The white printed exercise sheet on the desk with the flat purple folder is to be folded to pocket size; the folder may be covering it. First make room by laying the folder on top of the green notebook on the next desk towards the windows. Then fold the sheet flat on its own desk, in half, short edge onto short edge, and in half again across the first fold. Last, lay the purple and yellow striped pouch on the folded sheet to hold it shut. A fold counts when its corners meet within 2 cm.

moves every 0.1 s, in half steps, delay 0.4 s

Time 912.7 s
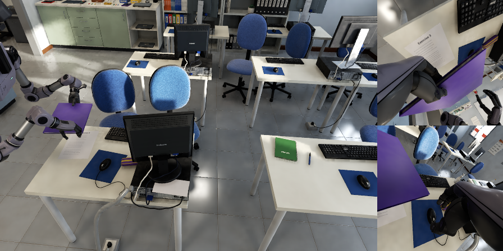C539 R331732511500600501579500562047t515516624i523578625m505578625r486578622l465579610e250726465 L299741597514484402498401515006t516465625i521444625m505445624r489446621l471449609e210737629

B544508494
B547508494
B549508494
B552509494
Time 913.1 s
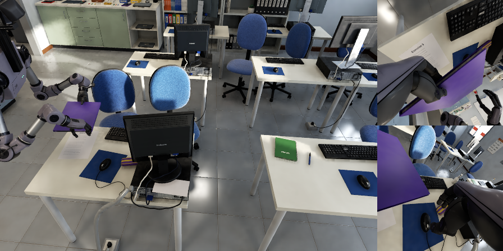C539 R345732516500600501580500560047t515516624i523578625m505578625r486578622l465579610e262726470 L313741602513484402498401516006t515465624i521444625m505444625r489446621l471449609e224737635

B555510493
B557510493
B559510492
B560510492
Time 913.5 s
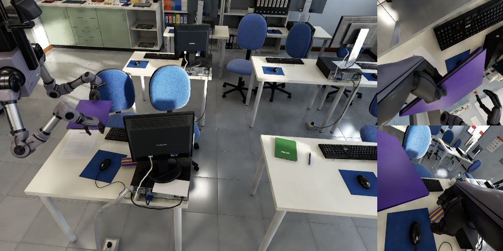C539 R363732521500600501581500559047t515516624i523578625m505578625r486578622l465579610e279726477 L334741608511484402499401516006t515465624i521444625m505444625r489446621l471449609e244737642

B562511492
B564511492
B566511492
B569512492
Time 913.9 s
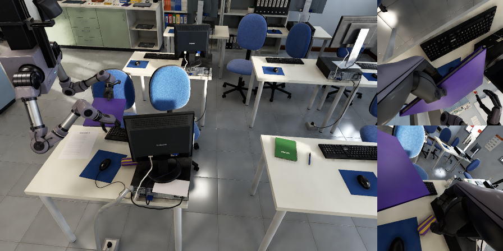C539 R386732528500600501582500557047t515516624i523578625m505578625r486578622l465579610e301726486 L359740615509484402499401516006t515465624i521444625m505444625r489446621l471449609e269737651

B569512492
B571512491
B573512490
B573512490
